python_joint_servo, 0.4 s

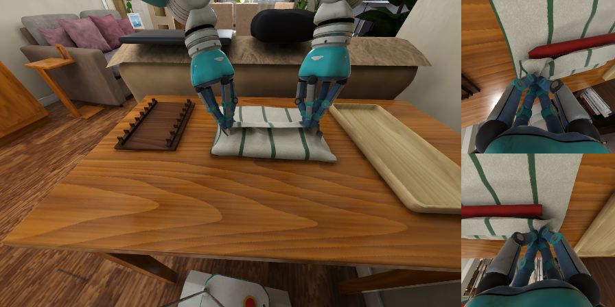R joints 86 28 -91 69 -72 83 3, 467 -105 801, -30 -4 -95, -59 -78 22, 0, tips 0 -6 124, 9 0 126, 0 6 128, -5 0 127. L joints 83 38 -92 86 -65 61 11, 436 73 798, -27 -33 -91, 75 -66 1, 0, tips 0 6 125, 9 0 126, 0 -6 127, -5 0 127. Torso joints 388. Base. Head 10 45. Camera 157 14 981, 70 12 -71, 17 -98 0
right.servo_j([1.507, 0.490, -1.593, 1.212, -1.256, 1.442, 0.056])
right.gripper.move(0.000)
right.move_thumb(0.000, -0.006, 0.124)
right.move_index(0.009, 0.000, 0.126)
right.move_middle(0.000, 0.006, 0.128)
right.move_ring(-0.005, 0.000, 0.127)
left.servo_j([1.448, 0.670, -1.600, 1.493, -1.128, 1.057, 0.191])
left.gripper.move(0.000)
left.move_thumb(0.000, 0.006, 0.125)
left.move_index(0.009, 0.000, 0.126)
left.move_middle(0.000, -0.006, 0.127)
left.move_ring(-0.005, 0.000, 0.127)
torso.move(0.388)
base.move(0.000, 0.000, 0.000)
head.move(0.175, 0.784)

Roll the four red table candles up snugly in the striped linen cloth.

right.servo_j([1.515, 0.365, -1.566, 0.897, -1.133, 1.671, -0.112])
right.move_thumb(0.000, 0.008, 0.117)
right.move_index(-0.012, 0.000, 0.113)
right.move_middle(0.000, -0.018, 0.115)
right.move_ring(0.018, 0.000, 0.115)
left.servo_j([1.489, 0.512, -1.577, 1.154, -0.968, 1.389, 0.066])
left.move_thumb(0.000, -0.008, 0.117)
left.move_index(-0.011, 0.000, 0.113)
left.move_middle(0.000, 0.016, 0.114)
left.move_ring(0.018, 0.000, 0.115)
